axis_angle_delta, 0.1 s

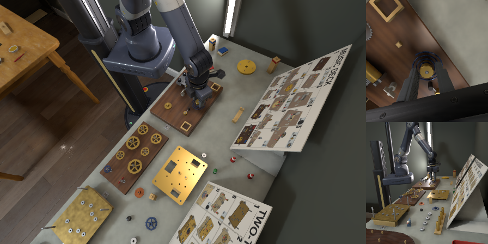R 375 -209 66, 0 0 -100, 75 -66 0, 31. Base. Camera 470 -598 720, -18 39 -90, 96 27 -8

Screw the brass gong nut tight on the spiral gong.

position: 0.0 -0.1 0.0; rotation: -0.01 0.02 1.00 28.0
base: 0.0 0.0 0.0
